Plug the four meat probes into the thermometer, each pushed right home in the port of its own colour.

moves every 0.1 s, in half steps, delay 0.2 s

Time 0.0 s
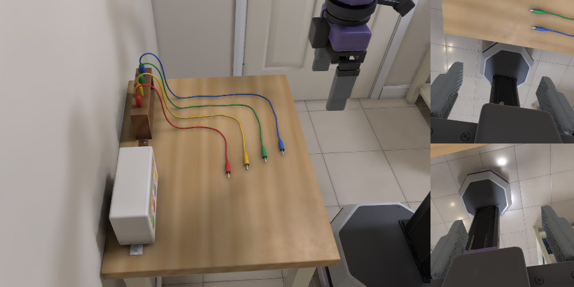C548 R572584464500600500495500600094e628547524 L546605376500600500495500600094e620530341

hold
B504500494
B516500479
B530499460
R490504504 L490504504 B540498446
L486506507 B543498441
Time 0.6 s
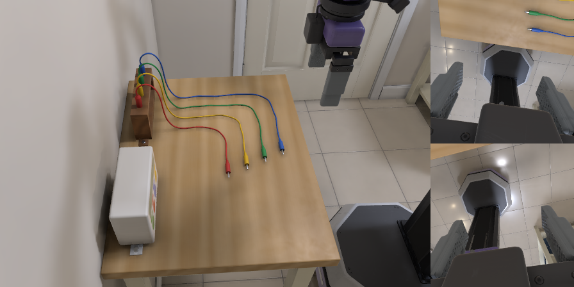C548 R572583466500600500499500600094e628547524 L543604380499600500499500600094e616530342

B540498447
B530499460
B515500480
R513494493 L511494493
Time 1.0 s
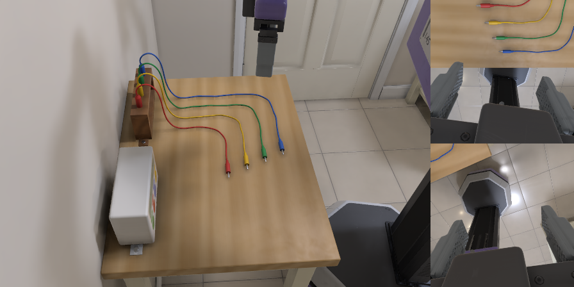C548 R562585482501600500514500599094e629547529 L520606401500600500514500599094e590531351

L510496491
L504498493
hold
hold
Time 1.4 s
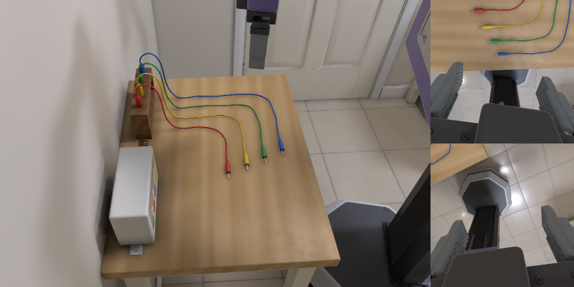C548 R563584483500600500516500599094e630547530 L519605403500600500516500599094e584530354

hold
hold
hold
hold
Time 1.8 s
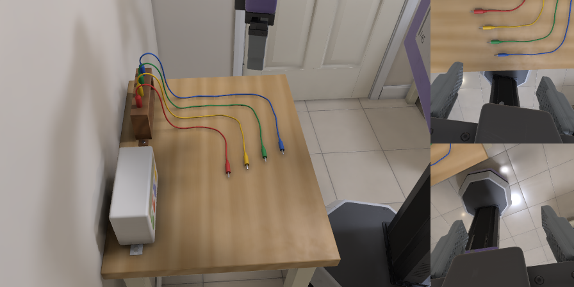C548 R562584484500600500516500599094e630547530 L518605403500600500516500599094e584530353

hold
hold
hold
L494524491500494500500
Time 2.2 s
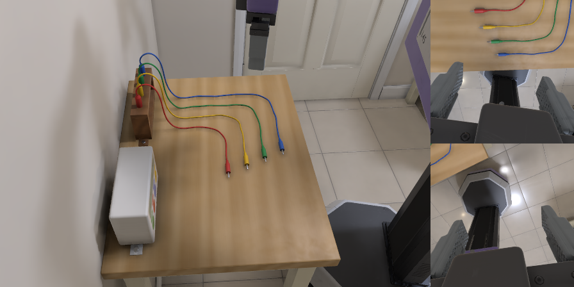C548 R562584483500600500516500599094e630547530 L519605403500600500516500599094e584530353

L487552480500484500484
L477584473500458500500
L472602470500432500485
L472606470500410500500
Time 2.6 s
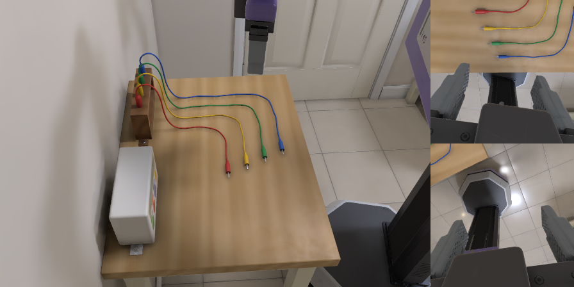C548 R563584483500600500516500599094e630547530 L518610401500600500511500599078e583531354

L476600469500398500487
L479596470500394502500
L479594470500392502487
L477596473499392502500e469528551
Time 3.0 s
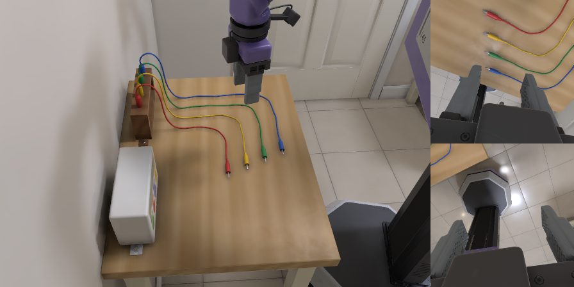C548 R562584483500600500516500599094e630547530 L513627396501600500462500593051e579533360

L476596475500392500492e463536552
L478598478500394500500e461542550
L480600478500396500500e461546550
L485606479499406502500e457552545
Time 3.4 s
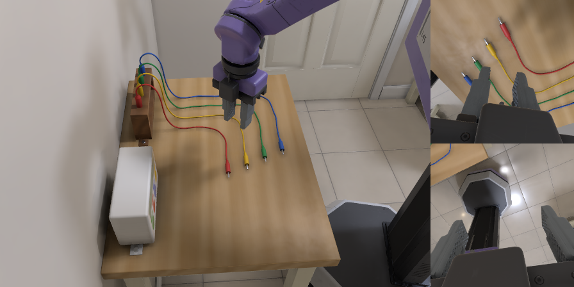C548 R562584483500600500516500599094e630547530 L509643392500600500415500553030e574538369

L487608480499420502500e455556537
L490596486500446502500e459552526
L494576491e467542516
L497546495500490502500e481526507
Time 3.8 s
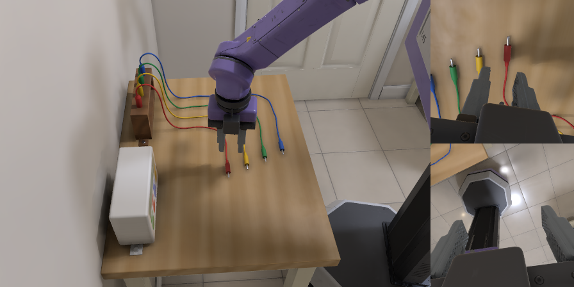C548 R563584483500600500516500599094e630547530 L507660388500600499400500503030e567546376

hold
L502506500
L502500501500500500500
hold
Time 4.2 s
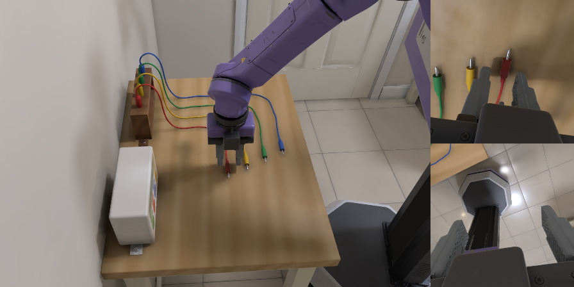C548 R562584483500600500516500599094e630547530 L506668387500600500400500495030e562552378

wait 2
L500502498
L498506499500498500500
L495510497
L493512497
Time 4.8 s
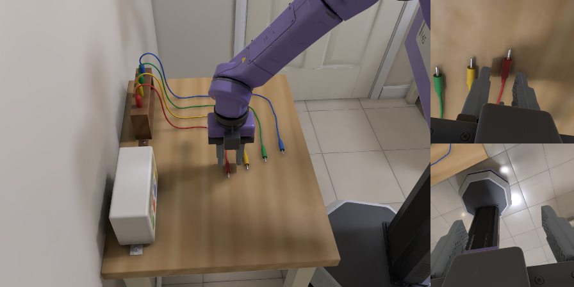C548 R562584483500600500516500599094e630547530 L506668387500600500400500495030e562552378

L493512497500498500500
L496512499
L498512499
L498512500
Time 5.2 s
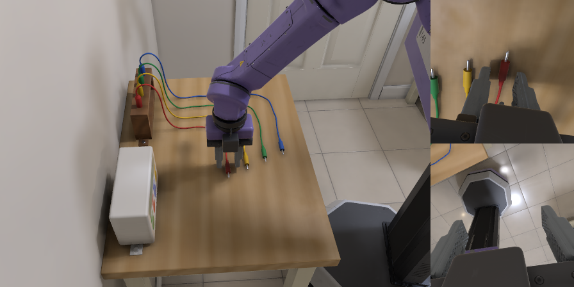C548 R562584483500600500516500599094e630547530 L506670387500600500400500494030e561553378

L500512500
L500510500
hold
hold
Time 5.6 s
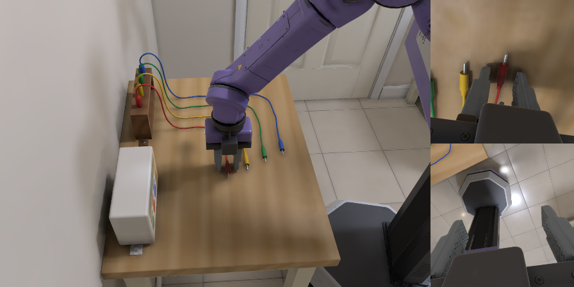C548 R563584483500600500516500599094e630547530 L505672387500600500400500494030e560555378

hold
L500500500500500500470
hold
hold
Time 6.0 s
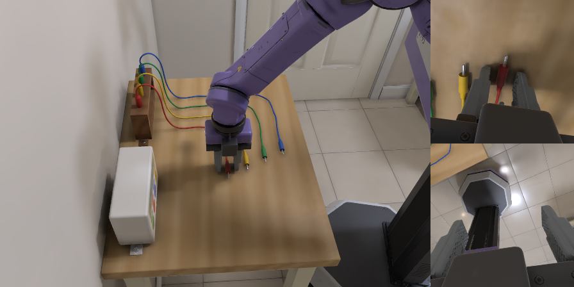C548 R562584483500600500516500599094e630547530 L505673387500600500400500494030e560555379

hold
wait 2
L493478489500504500500
L486460477500514500500
L473454455500540500500
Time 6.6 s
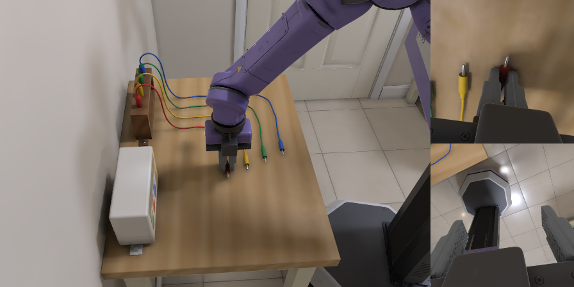C548 R562584483500600500516500599094e630547530 L505673387500600500400500494009e560555379

L467466440500568500500
L462482433500592500500
L462492433500602500500
L462496435500606500500
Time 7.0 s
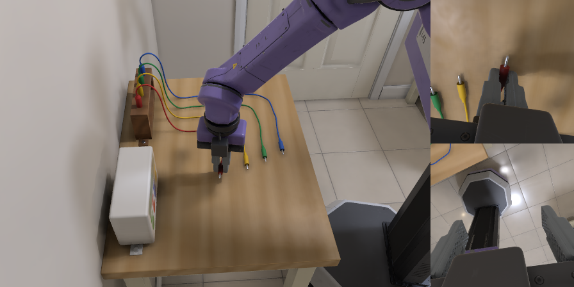C548 R563584484500600500516500599094e630547530 L501666380500600500402500519009e560552373

L464496436500606500500
L467496438500606500500
L466496436500606500500
L456498436500604500500
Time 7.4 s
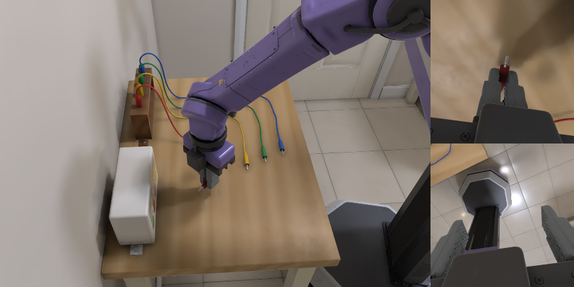C548 R562584483500600500516500599094e630547530 L495666369500600500430500571009e556554359

L447500441500596500500
L440504453500570500500
L439506467499542502500
L449506483
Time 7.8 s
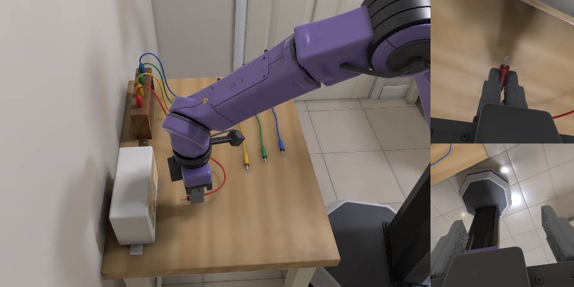C548 R563584483500600500516500599094e630547530 L487665359501600500481500598009e553559347

L463504492
hold
L491500498500500500500
hold
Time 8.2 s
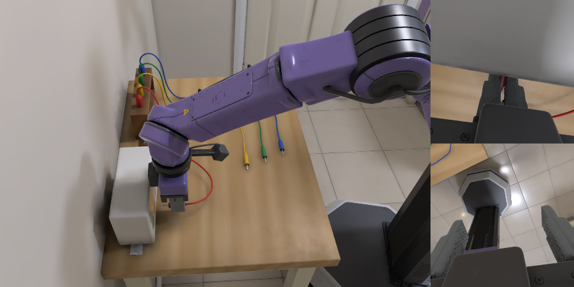C548 R562584483500600500516500599094e630547530 L479666356500600500493500600009e550567345

hold
hold
hold
L496498501
L492496500
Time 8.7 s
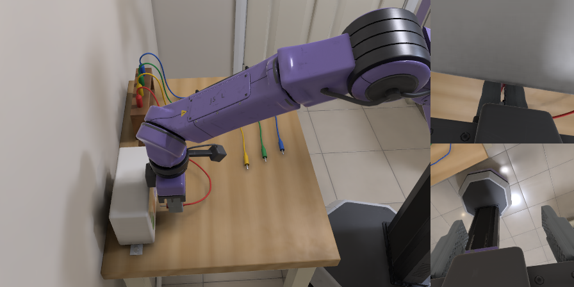C548 R562584483500600500516500599094e630547530 L478666356500600500493500600009e549568345

L487496499
L487498499
L487500499
L485500499
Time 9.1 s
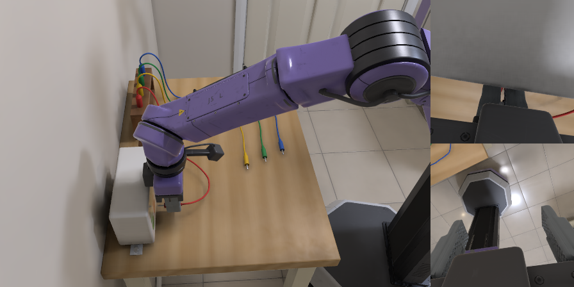C548 R562584483500600500516500599094e630547530 L477666356500600500493500600009e549568345

L485500499
L485498499
L486500501
L484500500
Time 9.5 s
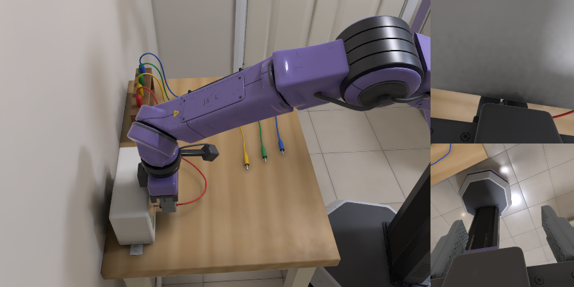C548 R563584483500600500516500599094e630547530 L475666355500600500493500600009e548571346

L482500500
L482500500
L479502499
L477502499
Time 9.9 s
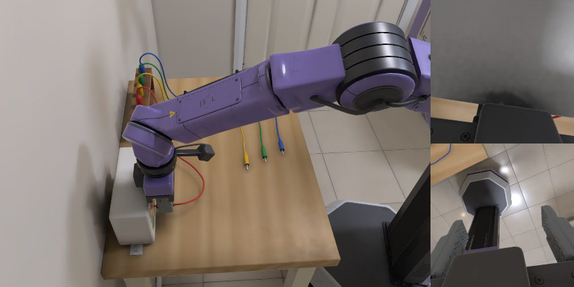C548 R563584483500600500516500599094e630547530 L473666355501600500493500600009e547573346

L477502499
L498502500500500502500
L496502501
hold
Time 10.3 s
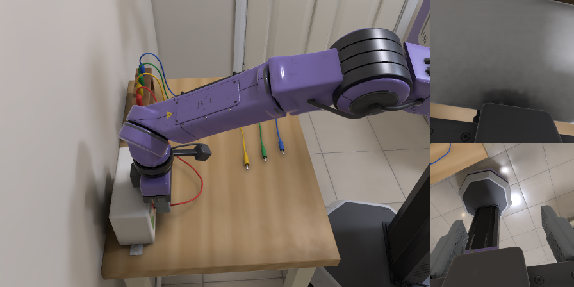C548 R564584483500600500516500599094e630547530 L472666355502600500493500600009e546576347

hold
hold
hold
L498502500500500500500
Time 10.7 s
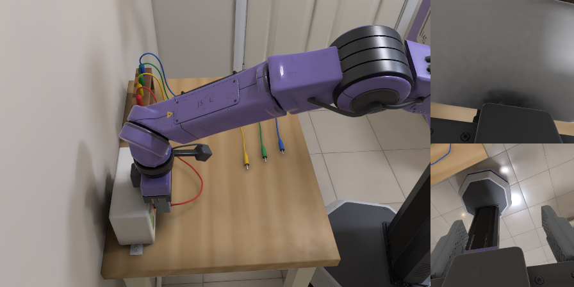C548 R563584483500600500516500599094e630547530 L472666355501600500493500600009e546574347

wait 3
L498502500500500500519
hold
hold
L500500500
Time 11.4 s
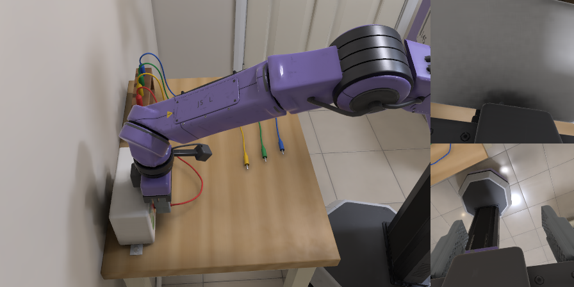C548 R563584483500600500516500599094e630547530 L472666355501600500493500600026e546574347

hold
hold
hold
L504480501500500502500
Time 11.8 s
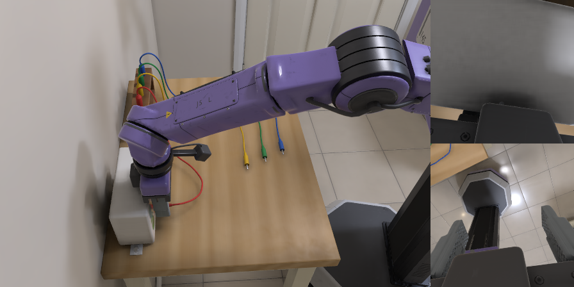C548 R563584483500600500516500599094e630547530 L472666355501600500493500600028e546574347

L511460502
L534450504500496502500
L561456508500488502500
L586470523500468500500
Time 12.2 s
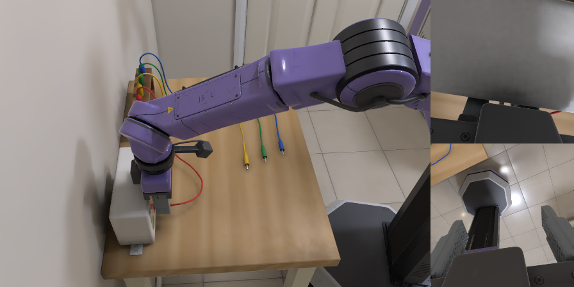C548 R562584483500600500516500599094e630547530 L473662355500600500493500600028e547572346

L595480537500446500500
L592492552500424498500
L585500562501410498504
L576508570501402498500
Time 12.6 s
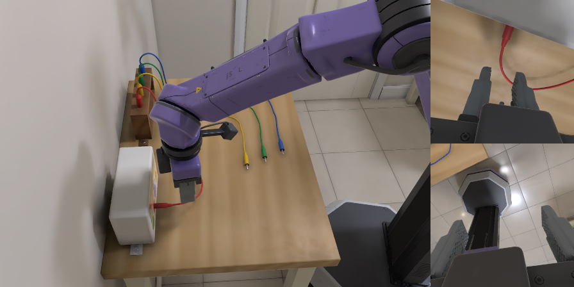C548 R563584483500600500516500599094e630547530 L486657359499600500474500597028e554558346

L569510574500400500500
L565512577500400500500
L563510578500402500504
L566512581502402500497
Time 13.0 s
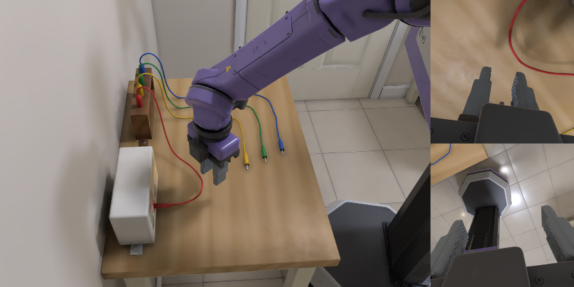C548 R562584483500600500516500599094e630547530 L498658371499600500427500568028e560549358

L566516581502404500500
L563524578500418500500
L558534571500436498500e522504557
L543542552500460498500e501512529
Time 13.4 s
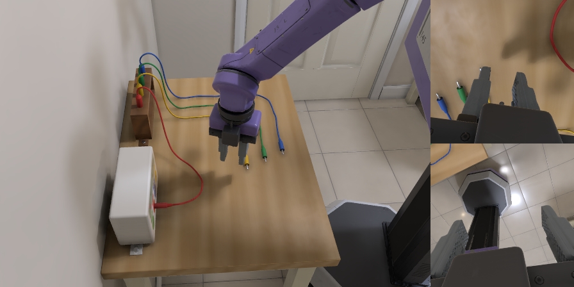C548 R562584483500600500516500599094e630547530 L509661384499600500402499519030e567545373

L526544531502478500500
L511534512
hold
hold
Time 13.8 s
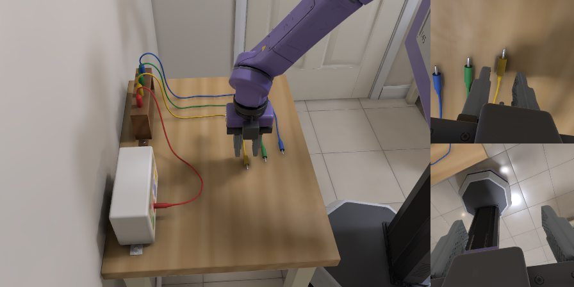C548 R563584484500600500516500599094e630547530 L516667393500600499400500495030e568547381

hold
hold
hold
L500502500
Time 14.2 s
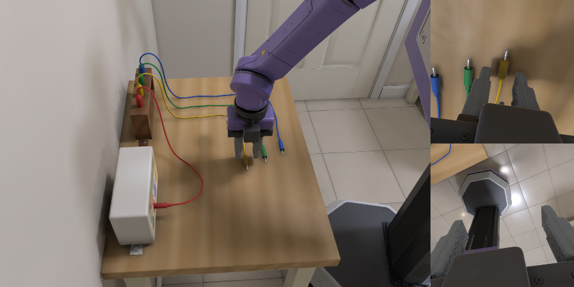C548 R563584483500600500516500599094e630547530 L517669393500600500400500495030e567548381

L500506500
L500510500
L500512500500498500500
L498512500
L498510499
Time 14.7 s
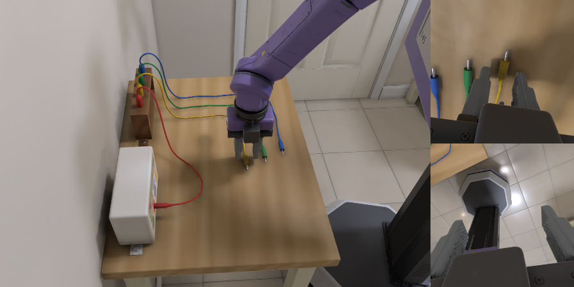C548 R562584483500600500516500599094e630547530 L517669393500600500400500495030e567548381

L498510499
L500512498
L500512500
L500510500
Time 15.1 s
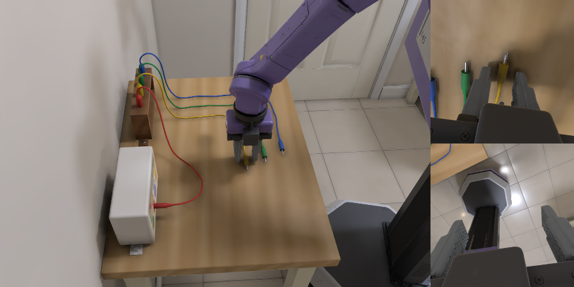C548 R562584483500600500516500599094e630547530 L516671393500600500400500494030e566549381

L500508500
L500504500
hold
hold
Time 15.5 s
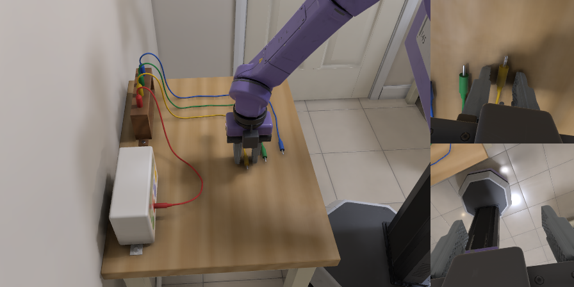C548 R562584483500600500516500599094e630547530 L516673393500600500400500494030e565551382

L500500500500500500470
hold
hold
hold
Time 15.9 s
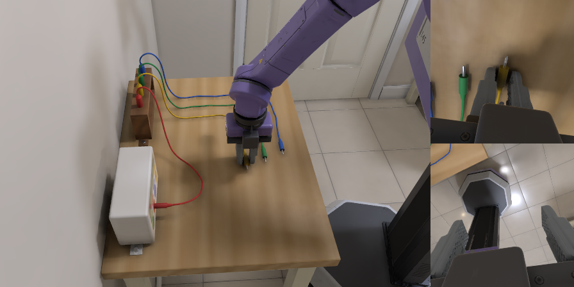C548 R562584483500600500516500599094e630547530 L516673393500600500400500494010e565551382

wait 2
L490478494500504500500
L476458487500514500500
L455452476500540500500
L441464467500568500500
L433480460500590500500
